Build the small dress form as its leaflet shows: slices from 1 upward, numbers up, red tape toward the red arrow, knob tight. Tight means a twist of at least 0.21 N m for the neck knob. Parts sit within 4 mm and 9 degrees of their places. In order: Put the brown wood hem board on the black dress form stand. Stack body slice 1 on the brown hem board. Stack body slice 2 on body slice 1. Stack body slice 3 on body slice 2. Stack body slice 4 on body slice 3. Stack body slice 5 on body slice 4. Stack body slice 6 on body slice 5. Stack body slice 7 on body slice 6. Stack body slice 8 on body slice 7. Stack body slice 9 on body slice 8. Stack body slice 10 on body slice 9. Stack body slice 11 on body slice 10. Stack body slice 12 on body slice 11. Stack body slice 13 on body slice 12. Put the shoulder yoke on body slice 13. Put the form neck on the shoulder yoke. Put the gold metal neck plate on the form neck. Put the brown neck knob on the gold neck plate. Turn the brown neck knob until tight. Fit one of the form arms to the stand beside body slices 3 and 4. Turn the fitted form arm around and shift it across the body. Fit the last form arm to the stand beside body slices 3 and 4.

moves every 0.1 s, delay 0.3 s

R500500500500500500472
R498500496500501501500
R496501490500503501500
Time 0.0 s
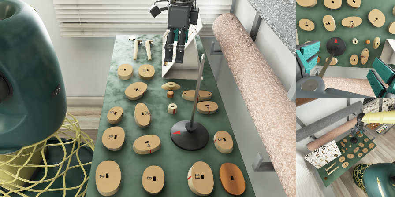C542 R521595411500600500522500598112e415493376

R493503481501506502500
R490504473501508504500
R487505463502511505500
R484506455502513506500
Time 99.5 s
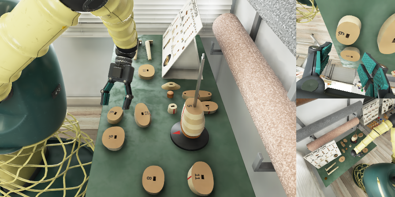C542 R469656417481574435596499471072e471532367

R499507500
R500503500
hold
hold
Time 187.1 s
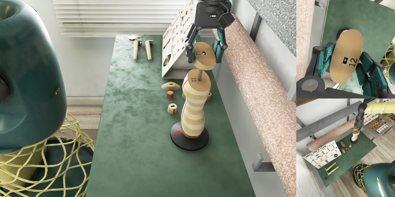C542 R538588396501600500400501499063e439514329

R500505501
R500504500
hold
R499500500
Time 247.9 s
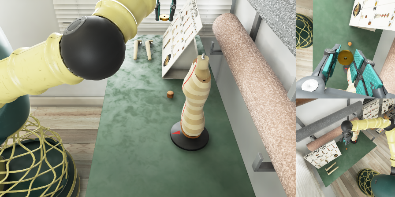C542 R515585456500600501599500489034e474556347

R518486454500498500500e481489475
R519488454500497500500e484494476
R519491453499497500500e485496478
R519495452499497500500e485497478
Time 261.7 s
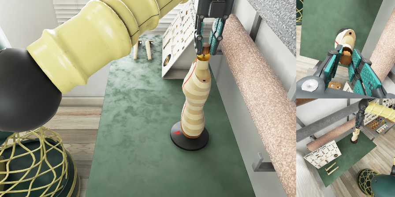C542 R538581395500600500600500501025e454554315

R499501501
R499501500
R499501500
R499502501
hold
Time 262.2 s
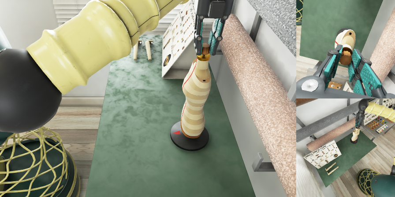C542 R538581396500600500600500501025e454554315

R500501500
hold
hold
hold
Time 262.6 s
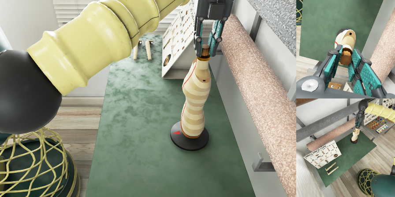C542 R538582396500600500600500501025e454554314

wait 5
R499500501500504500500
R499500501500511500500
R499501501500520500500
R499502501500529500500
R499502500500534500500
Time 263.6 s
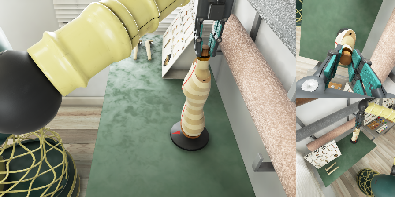C542 R538582396500600500600500499025e454554314

R499501500500536500500
R499501501500535500500
R499501501500535500500
R499501501500535500500
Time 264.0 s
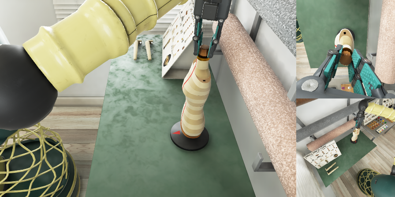C542 R538582395500600500592500461025e453552315

R499501501500535500500
R499501501500535500500
R499501501500536500500
R499501501500536500500
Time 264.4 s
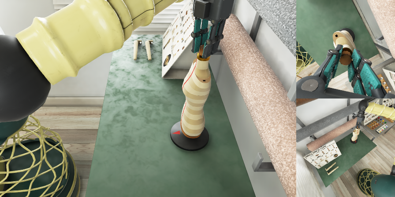C542 R538582396500600500560500420025e451549315

R499501501500535500500
R499501501500535500500
R499501501500535501500
R499501501500535501500
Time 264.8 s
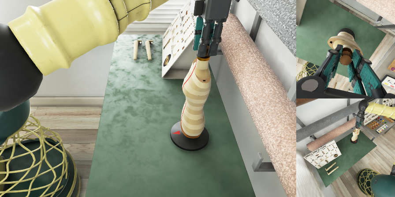C542 R538582396501600500511500401025e449545316

R499501501500535500500
R499501501500535500500
R499501501500535500500
R499501501500535500500
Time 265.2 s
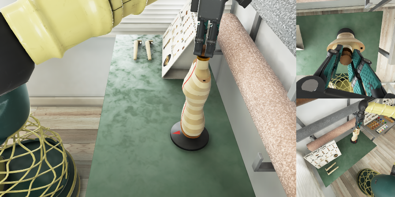C542 R538582396500600500461500408025e447541318

R499501501500536500500
R499501501500536501500
R499501501500535501500
R499501501500535500500
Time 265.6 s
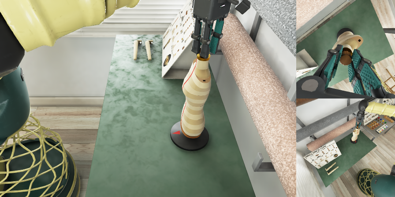C542 R538582396501600500420501440025e444536320

R499501501500535500500
R499501501500535501500
R499501501500534501500
R499501501500532500500
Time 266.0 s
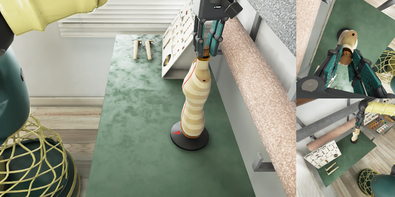C542 R538582396500600500401500488025e441531324

R499501501499525500500
R499501501500517501500
R499501500500509501500
hold
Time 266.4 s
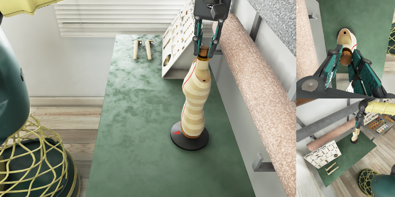C542 R538582396501600500407500537025e438526327

hold
hold
hold
hold
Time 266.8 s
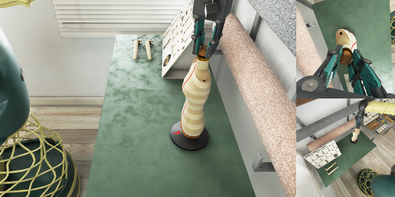C542 R538582396500600500415500552025e437524329

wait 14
R500499500500500500514
hold
hold
R499500501
hold
hold
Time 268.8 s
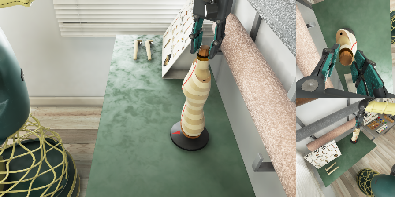C542 R538582395500600500415500552039e437524329

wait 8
R500500501500493500500
R500500501500481500500
R500500500500472500500
R500500500500469500500
R499500501500469500500
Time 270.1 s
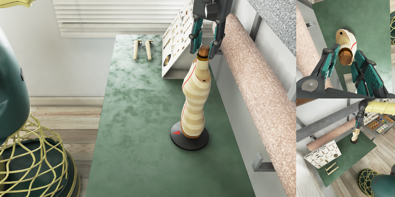C542 R538582396500600500413500549039e437524329

R499499501500469500500
R499499500500469500500
R500500500500469500500
R500500501500469500500
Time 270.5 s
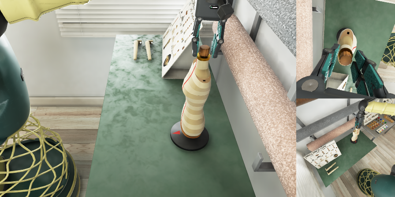C542 R538582396500600500400500507039e440529325

R500500501500469500500
R499500500500469500500
R500500500500470500500
R500499501500470500500
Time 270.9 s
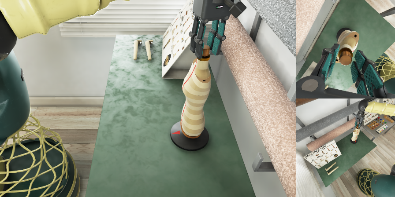C542 R538582396500600500408500461039e443533322

R499499501500469500500
R499500500500469500500
R499500500500469500500
R499500501500469500500
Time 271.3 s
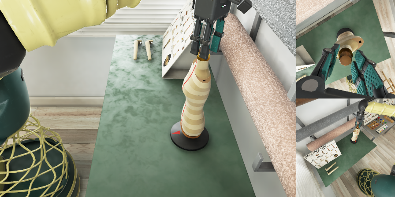C542 R538582396500600500435500424039e445537320

R500500501500469500500
R500499501500469500500
R500499501500470500500
R499500501500470500500
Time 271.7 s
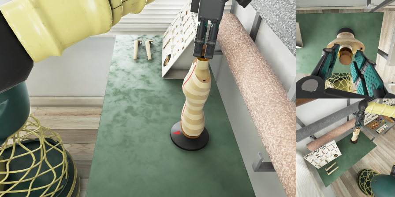C542 R538582395500600500476500403039e447541318

R499500500500469500500
R499500500500469500500
R500500500500469500500
R500500501500469500500
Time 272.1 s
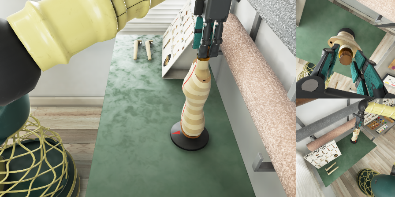C542 R538582396500600500522500402039e449545317

R500499501500469500500
R499499501500469500500
R499500501500476500500
hold
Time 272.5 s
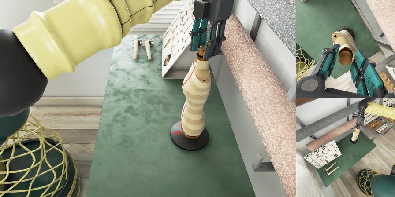C542 R538582396500600500564500423039e451548316

hold
R499499500500500500500
hold
R500499500
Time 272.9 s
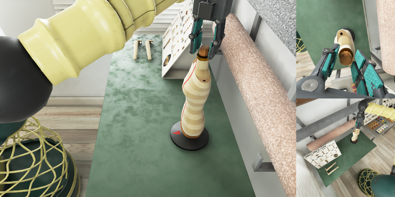C542 R538582396500600500585500448039e452550315

hold
hold
hold
R500500500499500500461
hold
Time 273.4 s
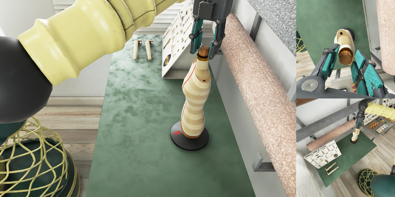C542 R538582395500600500585500448039e452550315

R499499501500500500500
hold
hold
hold
hold
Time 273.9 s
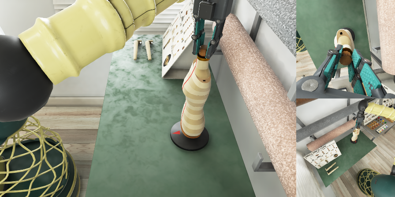C542 R538582396500600499585500448025e452550316

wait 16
R500499501500504500500
R500499501500510500500
R499499501500514500500
R499499500500515500500
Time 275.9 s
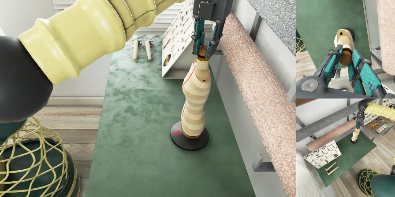C542 R538582396500600500585500447025e452550315

R499499500500515500500
R500499501500516500500
R500499501500516500500
R500499501500515500500
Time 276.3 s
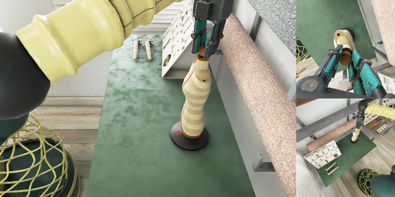C542 R538582396500600500573500431025e451549316

R499499501500515500500
R499499501500516500500
R499499501500516500500
R499499501500515500500
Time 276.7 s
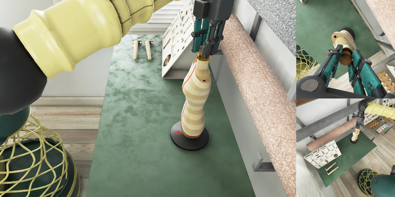C542 R538582396499600500555500416025e450547316

R499499501500515500500
R499499501500515500500
R499499501500515500500
R499499500500516500500
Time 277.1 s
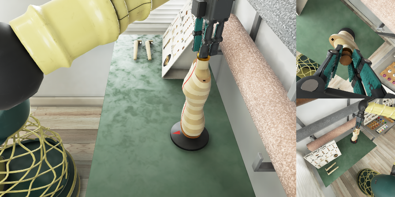C542 R538582396500600500534500406025e449545317

R499499500500516500500
R499499500500515500500
R499499501500512500500
hold
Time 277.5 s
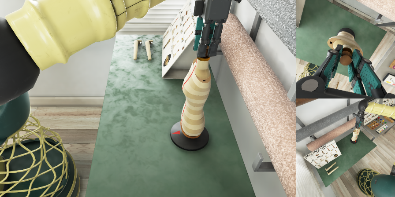C542 R538582396500600500511500401025e448544317

hold
hold
R499499500500509500500
R499499500500525500500
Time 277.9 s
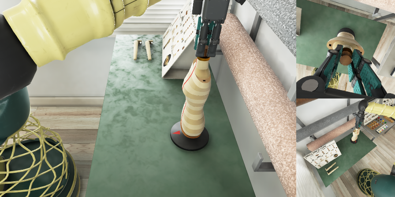C542 R538582396500600500498500400025e448542318

R499499501499536500500
R500499501500540500500
R500499501500541500500
R500499500500541500500
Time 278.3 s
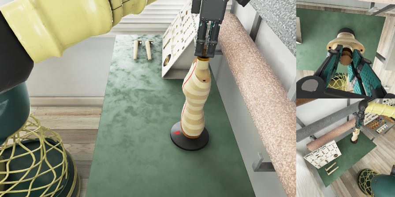C542 R538582396500600500474500403025e447541318

R499499500500540500500
R499499501500540500500
R500499501499540500500
R500499501500540500500
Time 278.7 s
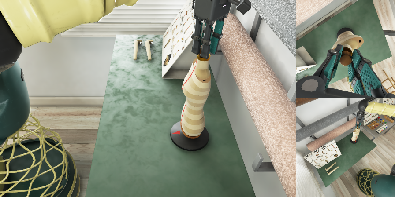C542 R538582396500600501423500436025e444536321

R499499501500541500500
R499499501500541500500
R500499501500540500500
R500499501500540500500
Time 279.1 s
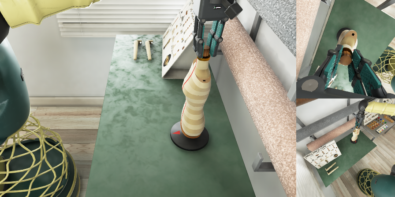C542 R538582396500600501400500491025e440530325

R499499501500540500500
R499499501500531500500
R500499501500515500500
R500499500500504500500
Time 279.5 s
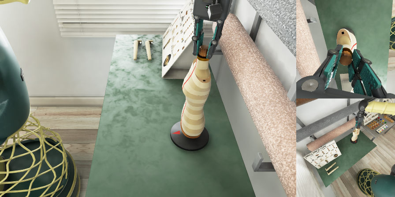C542 R538582396500600501413500549025e436523330

hold
hold
R500500501500500500515
R500500501500500500514
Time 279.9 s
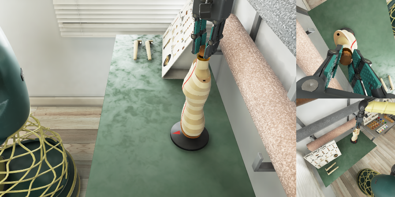C542 R538582396500600501425500566025e434519333

hold
R499499500
hold
hold
